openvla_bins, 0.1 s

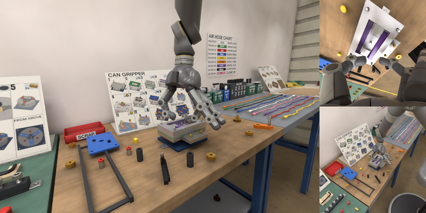R 67 45 480, -5 99 11, 85 11 -51, 31, tips 0 -28 157, 30 125 157, 0 26 160, -30 120 161. Base. Camera 241, -6 -97 -22

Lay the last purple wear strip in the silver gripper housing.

127 128 128 132 96 119 51 128 128 128 128 128 128 128 128 128 128 128 128 128 128 128
